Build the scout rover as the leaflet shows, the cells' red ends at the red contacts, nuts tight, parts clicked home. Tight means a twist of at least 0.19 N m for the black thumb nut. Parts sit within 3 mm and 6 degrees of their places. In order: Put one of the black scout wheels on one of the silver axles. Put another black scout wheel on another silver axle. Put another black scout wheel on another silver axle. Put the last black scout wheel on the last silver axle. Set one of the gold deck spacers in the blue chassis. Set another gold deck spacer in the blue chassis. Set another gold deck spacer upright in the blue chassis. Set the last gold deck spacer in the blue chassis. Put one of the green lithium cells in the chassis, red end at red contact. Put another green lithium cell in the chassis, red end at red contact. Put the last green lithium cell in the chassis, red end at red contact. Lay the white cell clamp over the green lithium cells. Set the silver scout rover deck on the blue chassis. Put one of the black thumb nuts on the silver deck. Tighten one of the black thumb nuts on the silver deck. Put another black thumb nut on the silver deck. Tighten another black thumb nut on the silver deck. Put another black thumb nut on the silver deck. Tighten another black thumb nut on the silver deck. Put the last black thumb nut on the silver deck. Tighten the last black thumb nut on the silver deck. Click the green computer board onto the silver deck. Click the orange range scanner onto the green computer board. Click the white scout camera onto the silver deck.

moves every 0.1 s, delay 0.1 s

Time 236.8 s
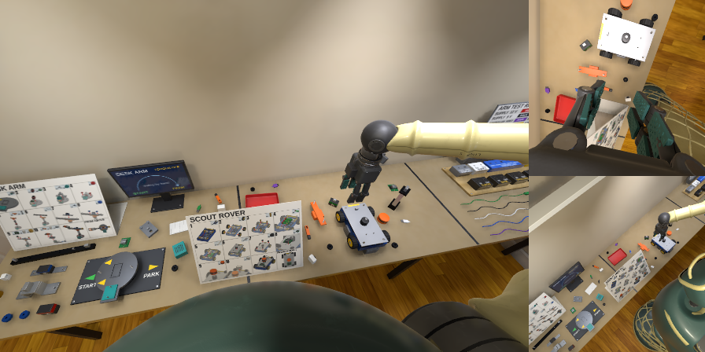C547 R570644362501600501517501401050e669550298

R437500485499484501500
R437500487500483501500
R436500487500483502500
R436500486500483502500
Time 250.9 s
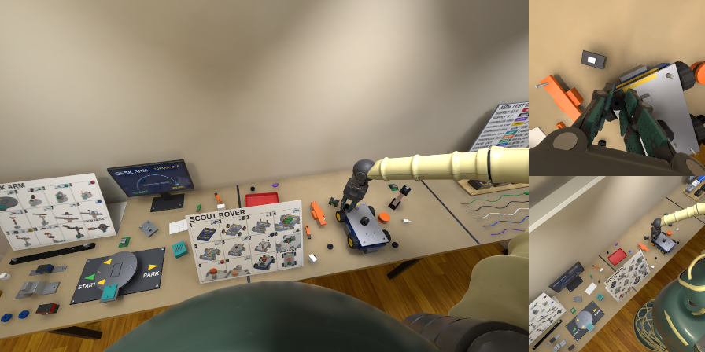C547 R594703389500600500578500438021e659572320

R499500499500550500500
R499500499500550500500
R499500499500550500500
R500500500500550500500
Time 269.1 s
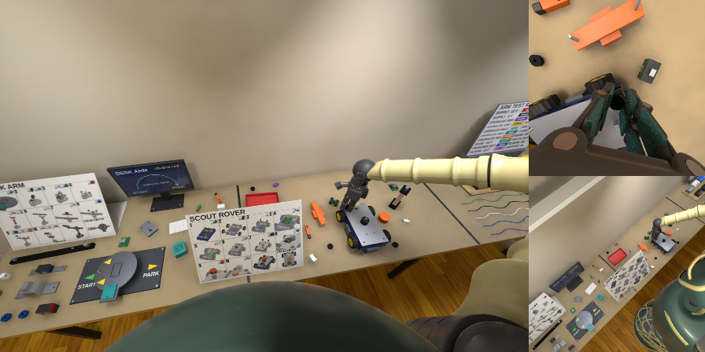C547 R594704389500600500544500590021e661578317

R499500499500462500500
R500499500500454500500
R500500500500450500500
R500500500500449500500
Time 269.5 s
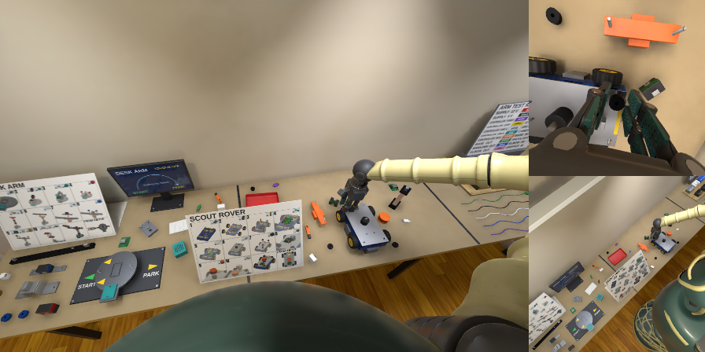C547 R594704389500600500485500599031e661577317

R500499500500449500500e501499499
R500499499500449500500
R499500499500449500500
R499499500501449500500
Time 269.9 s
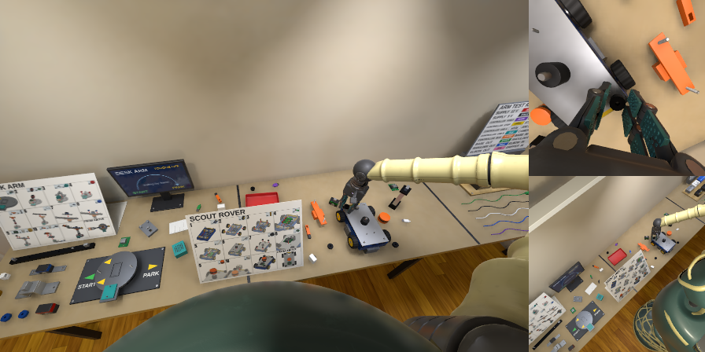C547 R594704389500600500420500560031e661576318

R499499500500449500500
R499499499500449500500e500501500
R499499500500449500500
R500500499500449500500
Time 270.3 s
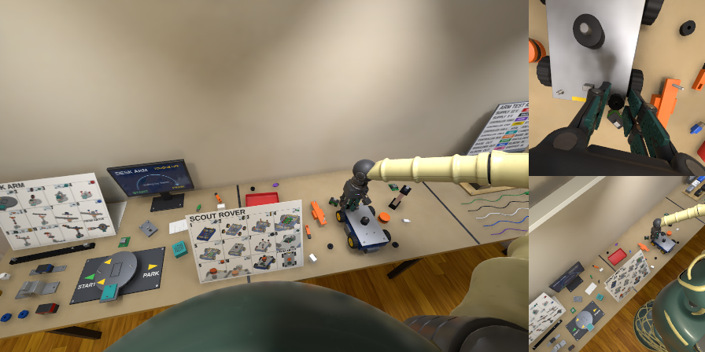C547 R594704389500600500401500487031e661575318

R500500500500449500500
R500499500500449500500
R499499500500449500500
R499500499500449500500
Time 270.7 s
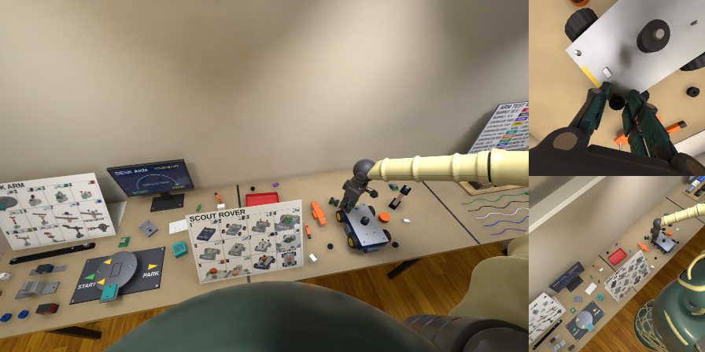C547 R594704389500600500439500421031e660574319

R500500500500450500500e501500499
R500499500500449500500
R499499499500449499500
R499499500500449499500
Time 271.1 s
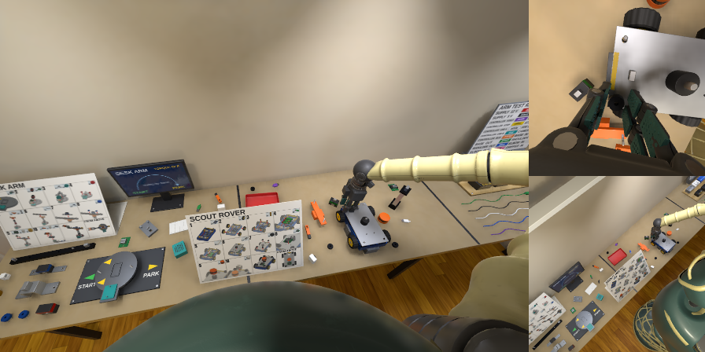C547 R594704389500600500511500401031e660574319

R499499500500449500500
R499500500500450500500
R499500500500450500500e500501500
R500499500500449500500
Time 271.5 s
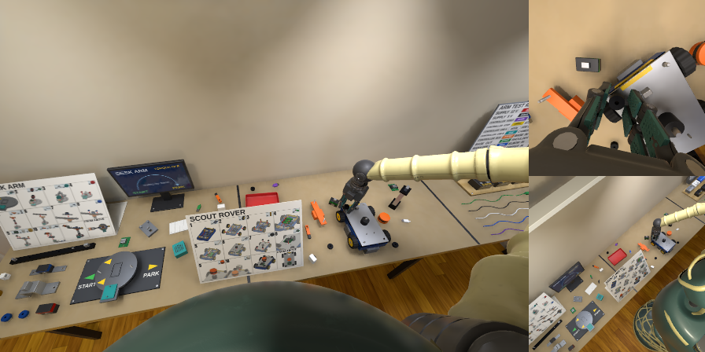C547 R594704389500600500577500437031e659572321

R500499499500449500500
R499499499500449500500
R499500499500449499500
R499500500500449499500
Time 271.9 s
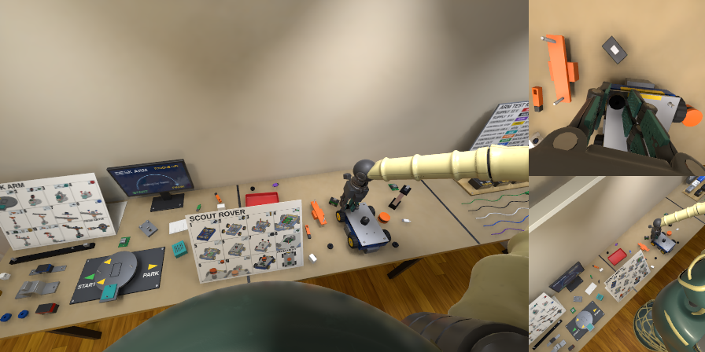C547 R594704389500600500600500509031e659571321

R500500500500459500500
R500499501500479500500
hold
hold
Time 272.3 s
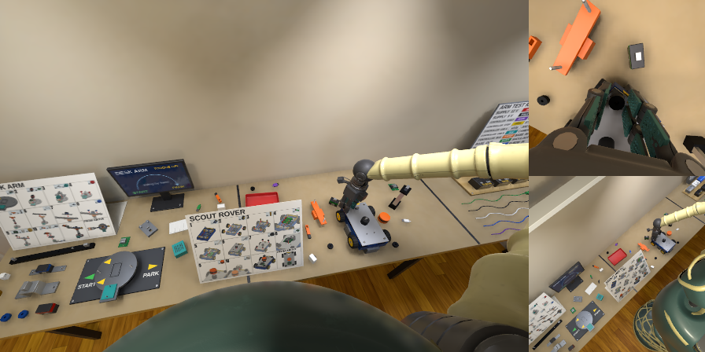C547 R594704389500600500584500554031e658569322

hold
R499499499500512500483e502503498
R499499499500525500500
R500499500500538500500
R499500499500547500500
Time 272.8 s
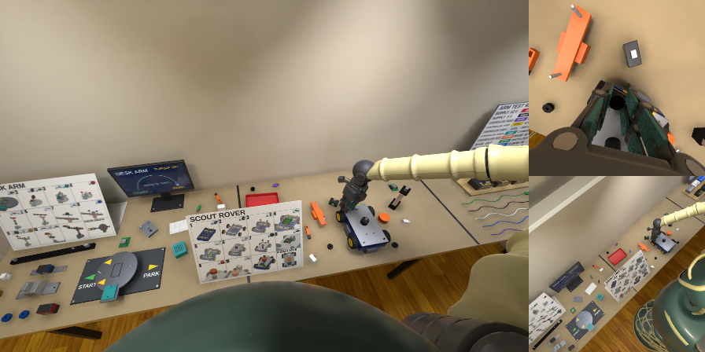C547 R594704389500600500593500538022e658571321

R499500499500550500500e503504496
R499500499500550500500
R499500499500551500490
R499500499500551500500
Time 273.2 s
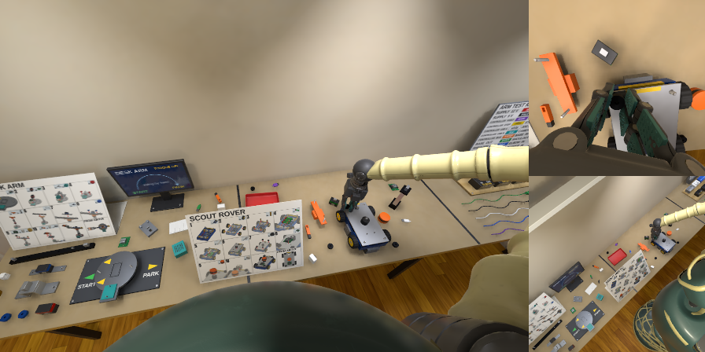C547 R594703389500600500594500466022e659571321

R499500499500551500500
R499500499500551500500e502504498
R499500499501551500500
R499501499501551500500
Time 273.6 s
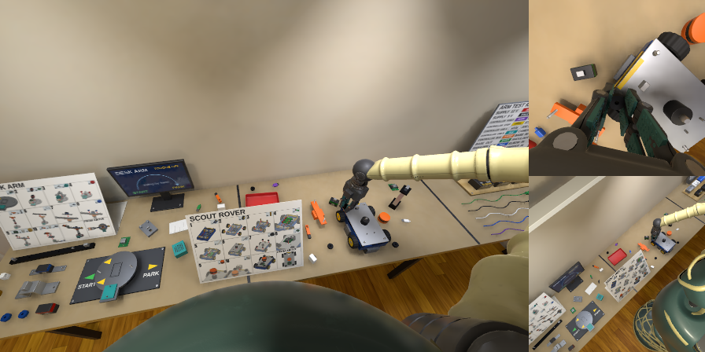C547 R594704389500600500543500410021e659573320

R499501499500551500500
R499501499500551500500e503505496
R499501499500551500500
R499501499500551500500
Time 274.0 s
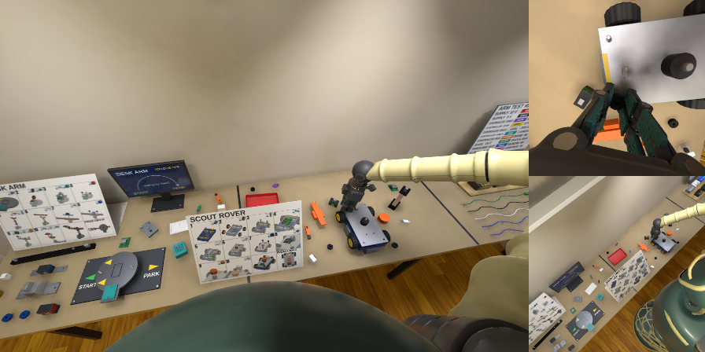C547 R594704389500600500468500405021e660574319

R499501500500551500500
R499501499500551500500
R499501499501551500500
R499501499501551500500e503505496
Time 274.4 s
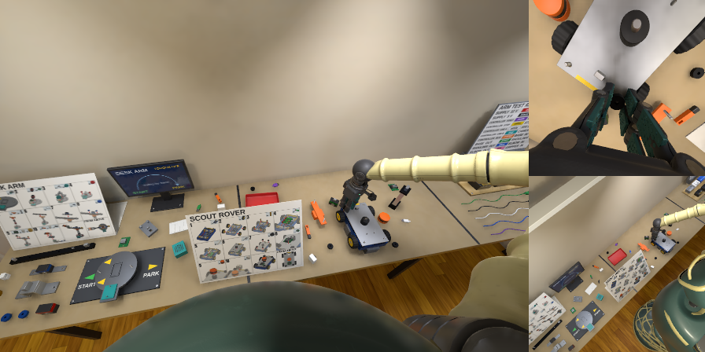C547 R594704390501600500411500455021e660575319

R499501499500551500500
R500501499500551501500
R499501499500551501500
R499501499500551500500
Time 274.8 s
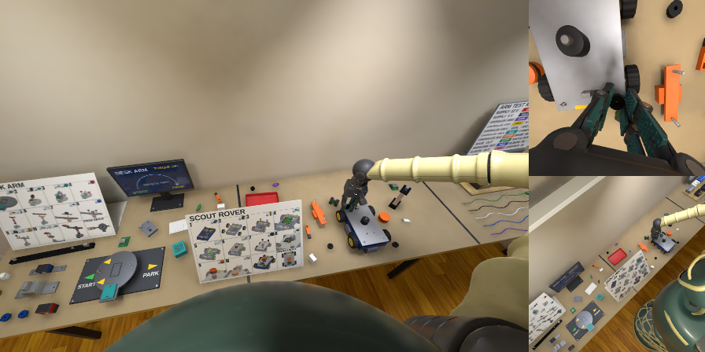C547 R594703390500600500405500530021e661575318

R499501499500551500500
R499501499500551500500e502504498
R499501499500551500500
R499501499500550500500
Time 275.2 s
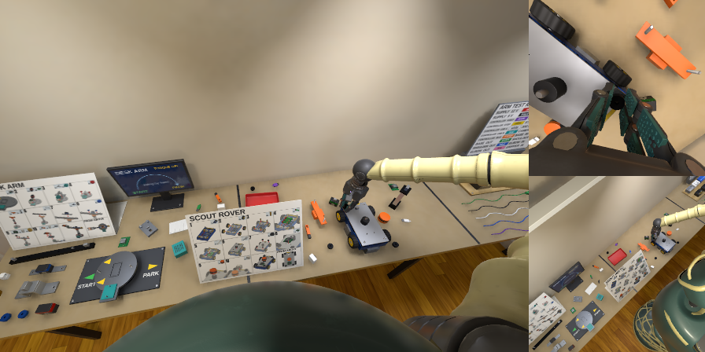C547 R594703389500600500453500588021e661577318

R499501499500550500500
R499501499500551500500
R499501500500541500500
R499501500500521500500
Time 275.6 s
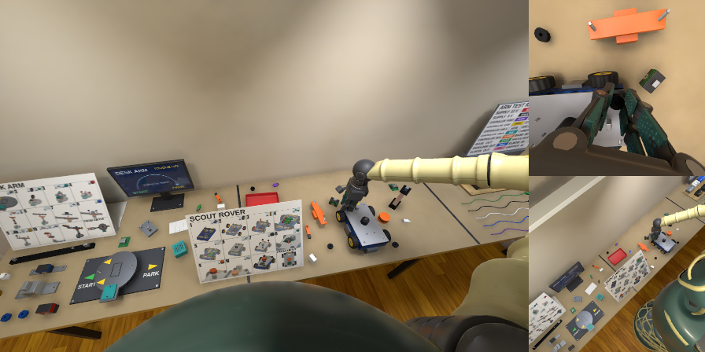C547 R594704389500600500528500596021e661577317

Re502503497
hold
hold
R499500500500500500500
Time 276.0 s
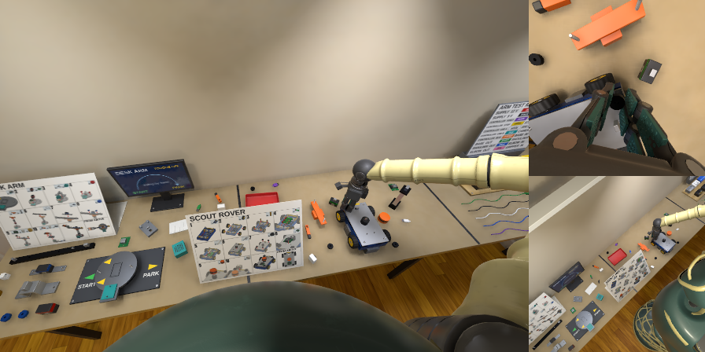C547 R594704389500600500546500589021e661578317

hold
hold
hold
R499500500500500500500
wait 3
R499500500500488500514
R499501500500475500510
R500501500500463500500
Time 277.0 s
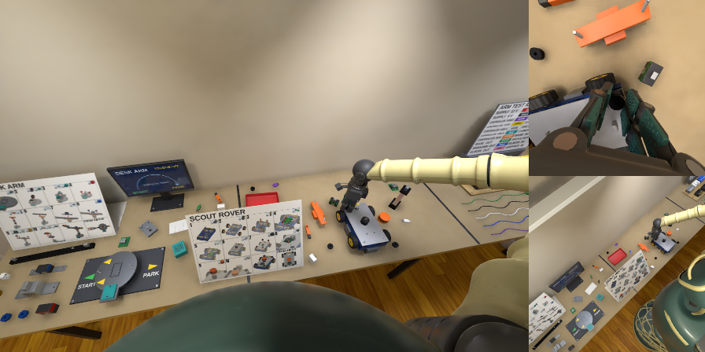C547 R594704389500600500534500594034e661578317

R500500499500454500500
R499499499500450500500
R499499500500449500500
R500499500500448500500e500500500
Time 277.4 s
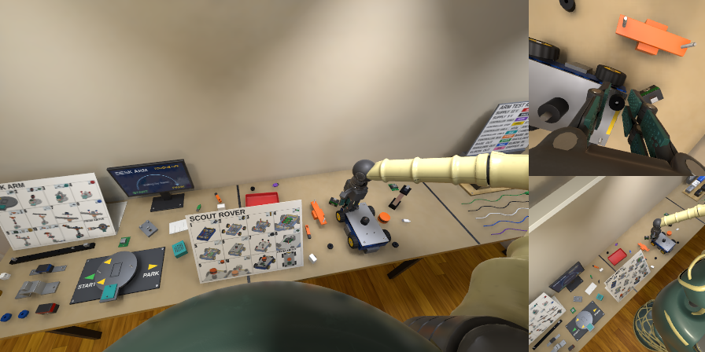C547 R594704389500600500466500594031e661576318

R500499500501448500500
R500500499500449500500
R499499500500449500500
R499499500500449500500
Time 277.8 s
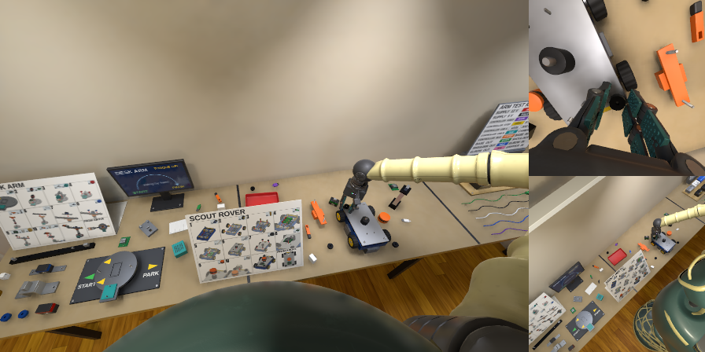C547 R594704390500600500409500542031e660575318

R499499500500449500500e501499499
R500500500500449500500
R500500499500449500500
R499499500500449500500
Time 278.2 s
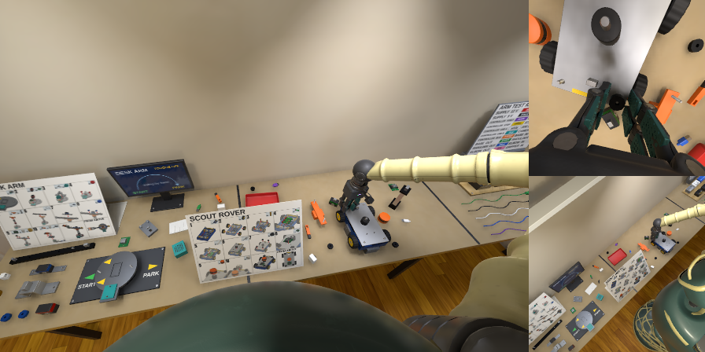C547 R594704390500600500406500467031e660575319

R499499500500449500500
R500500499500449500500
R499499499500449500500e500499500
R499500499500449500500
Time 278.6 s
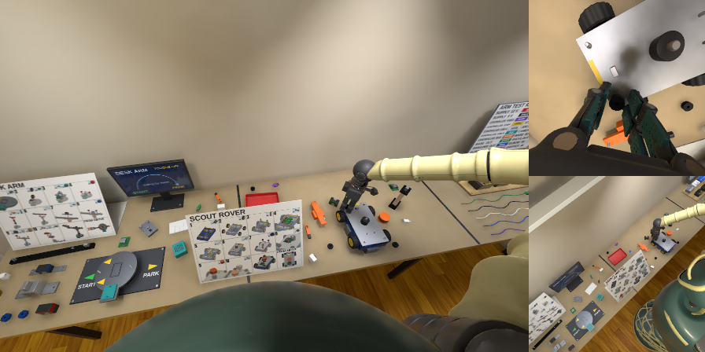C547 R594704389500600500456500410031e659573320

R499500500500449499500
R499499500500449499500
R499499499500449500500
R499499499500449500500e500500500
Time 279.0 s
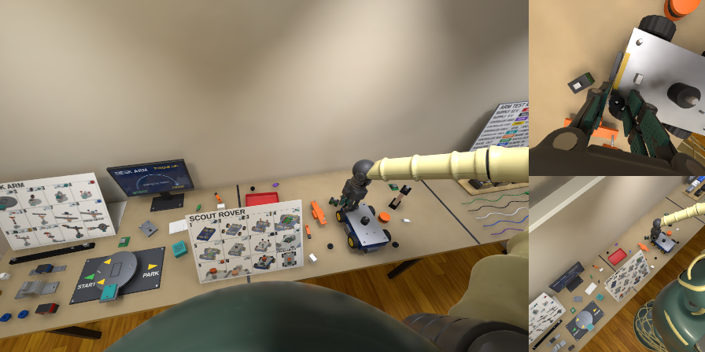C547 R594704389500600500532500405031e659572320

R500500500500449500500
R500500500500451500500
R499499500500468500500
R499499500500488500500
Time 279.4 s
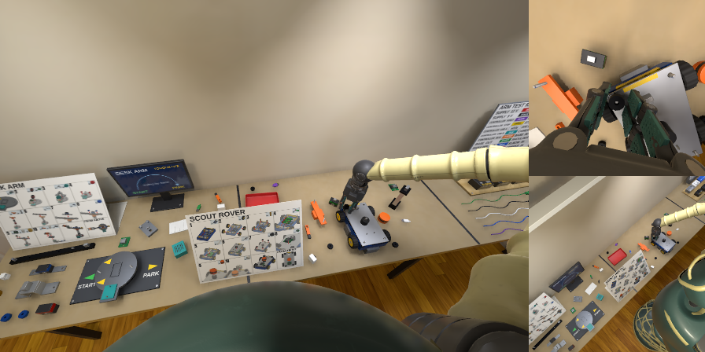C547 R594704389500600500587500451031e658571321

hold
hold
R500500500500511500483
R500500500500524500500
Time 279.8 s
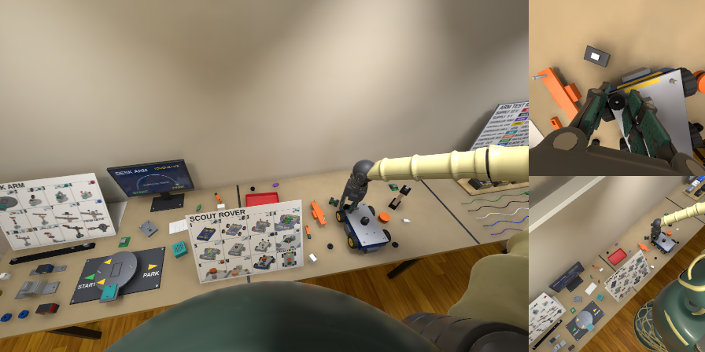C547 R594704389500600500588500453031e658571321

R499500499500537500500
R499499499500546500500e502504497
R499499499500550500500
R500499499500550500491
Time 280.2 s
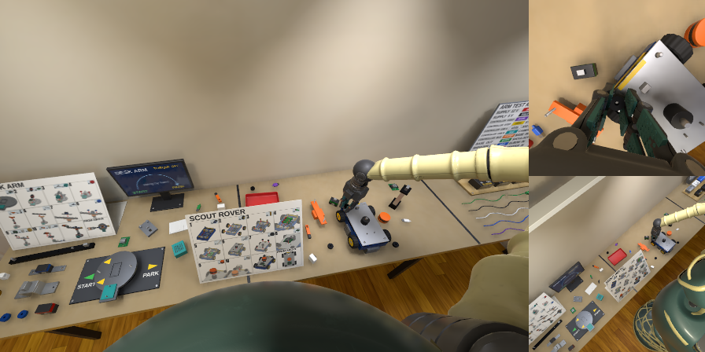C547 R594703389500600500547500412021e659571320

R499499500500550500500
R499499500500551500500
R499500500500550500500e502504498
R499500499500550500500
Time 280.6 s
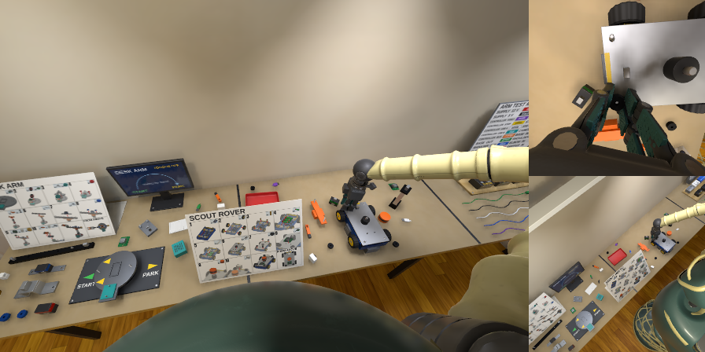C547 R594703389500600500473500404021e659572320

R499500499500550500500
R499500499500551500500
R499500499500551500500e503505496
R499500499500551500500
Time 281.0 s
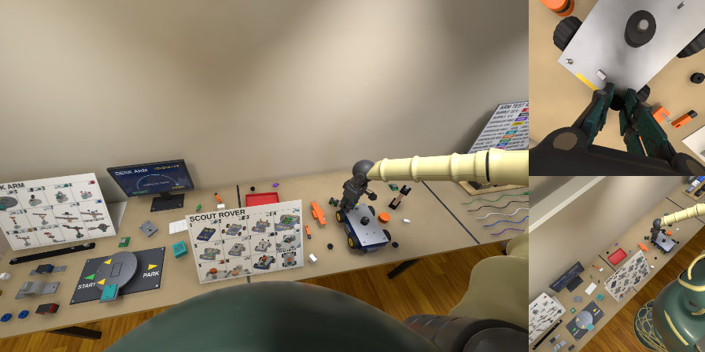C547 R594704389500600500414500450021e659574320

R500500499501550500500
R500500499500550500500
R500500499500546500500
R500500499500537500500
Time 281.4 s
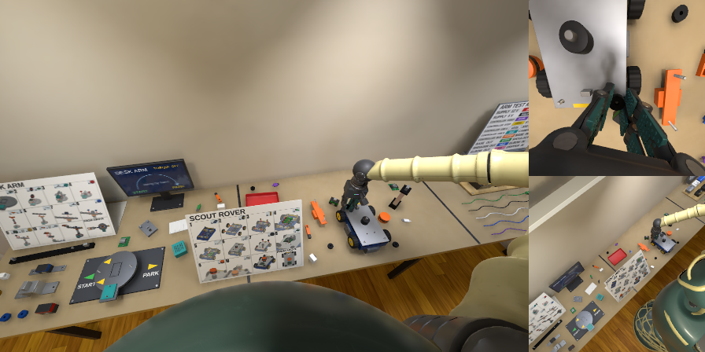C547 R594704389500600500403500522021e660575319

R499500499500529500500
R499500499500526500500
R499500499500521500500
R499500499500511500500
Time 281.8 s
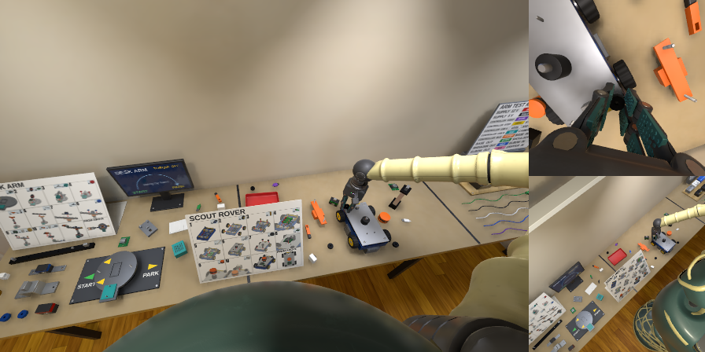C547 R594704389500600500421500562021e660575318

R499500499500504500500
hold
hold
R499499499500500500515
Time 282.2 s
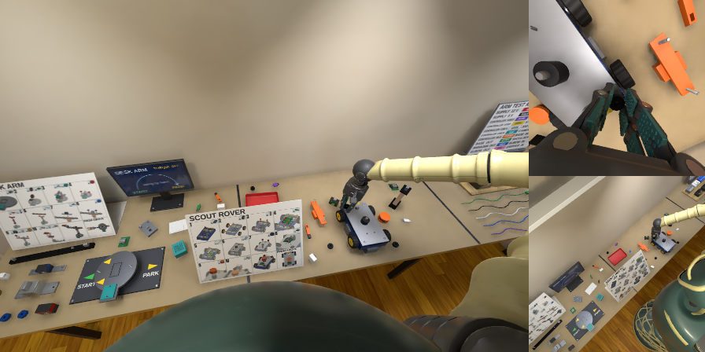C547 R594704389500600500425500567021e660575318

R499498499500500500509
hold
hold
hold
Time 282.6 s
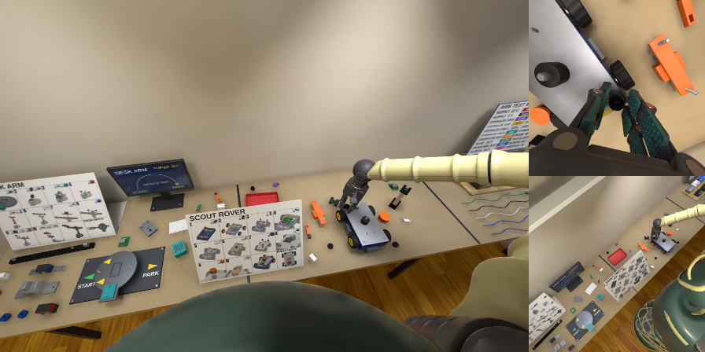C547 R594703389500600500425500567030e660575318

hold
hold
R498489500
R495479502500498500500e504497494
R481480507500490500500e496497506
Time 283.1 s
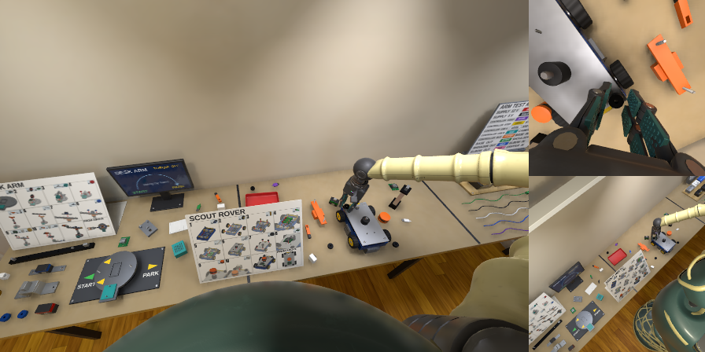C547 R593700389500600500425500566030e661575317

R467489511500481500520
R459496515500472499500
R457501517500465499500
R458503514500462500500
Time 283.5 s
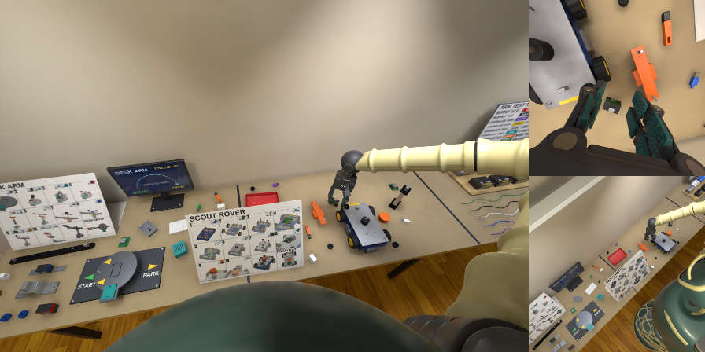C547 R579697395501600500407500538050e655573325

R461503513500462501500
R464503512500462501500
R465504512501462500500
R467505512501462500500e476504522
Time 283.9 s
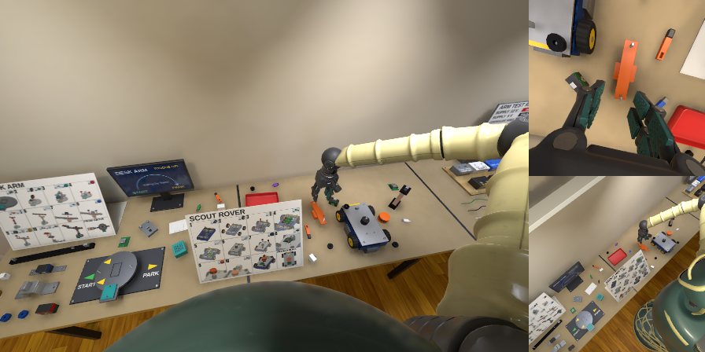C547 R563698401500600500402500480050e642571340

R467505512500462500500
R469505513500462500500
R469504513500462500500
R469504512500462500500
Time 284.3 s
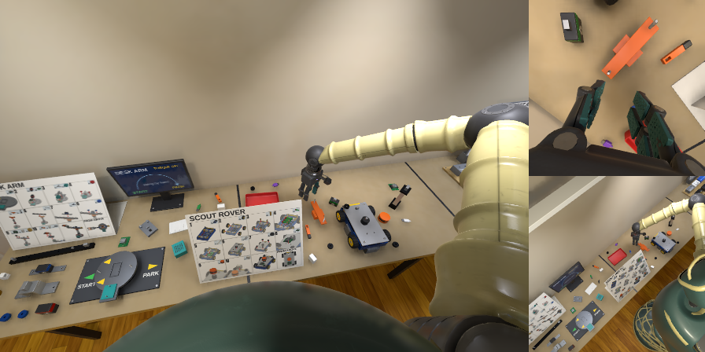C547 R549701406500600500429500430050e630572350

R468503511500462501500
R469503511501463501500
R470503511501462500500e475506515
R470504511500462500500e475508514
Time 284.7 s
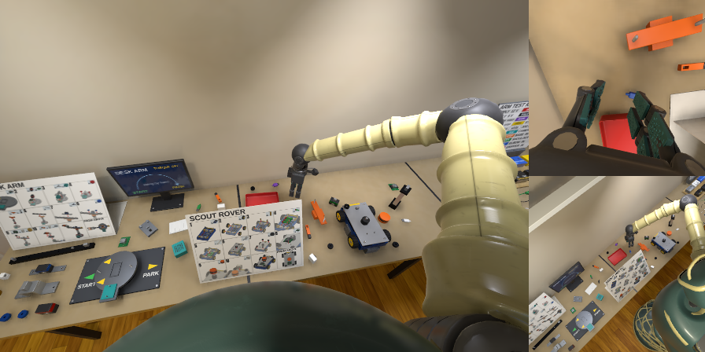C547 R535702412500600500479500402050e618573358

R469504511500462500500e474508514
R468503510501462500500
R468502510501462500500
R468504510500462500500
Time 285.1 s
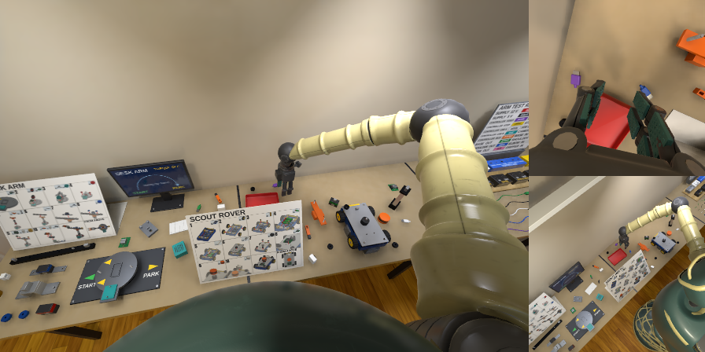C547 R521705416500600500537500407050e607577364

R467503512500462500500
R467505512500462500500
R466505512501462500500
R463504514501462500500
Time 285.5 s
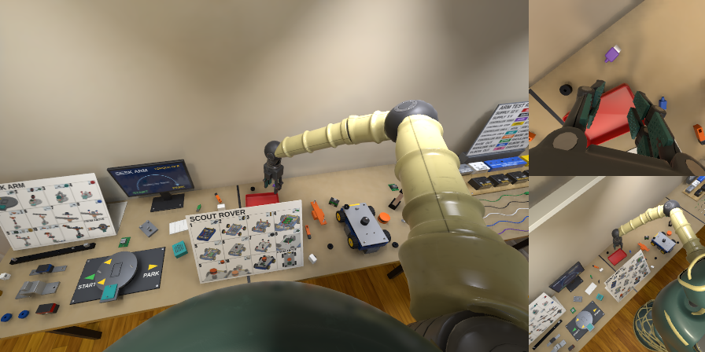C547 R507707421500600500582500442050e594581369

R460505515500462500500
R457506515500464500500
R457506515501467501500
R468509511501476500500
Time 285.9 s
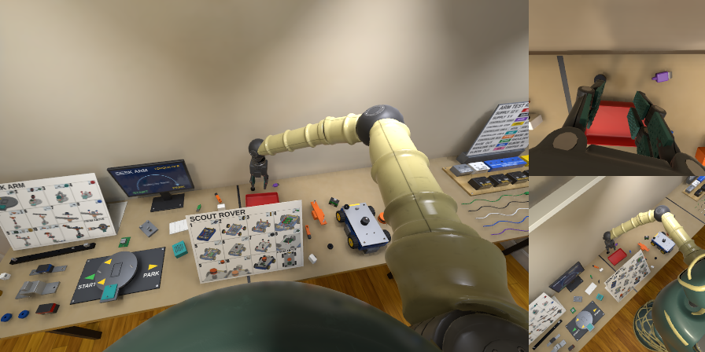C547 R489709428500600499600500494050e577586373

R481511507501486500500
R492507504
R498502501
hold
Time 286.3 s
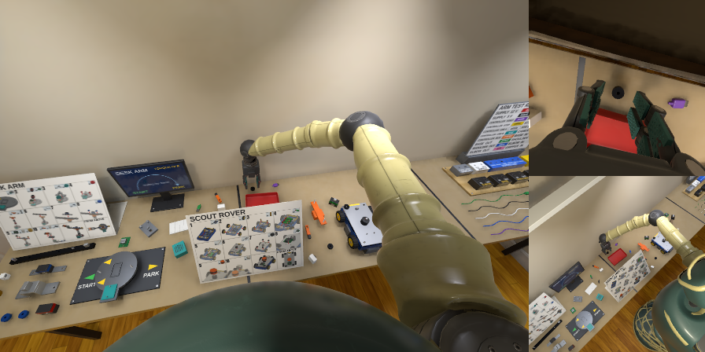C547 R482713431500600500599500513050e567592375

hold
R501507500500500500488
R502515501
R502518500
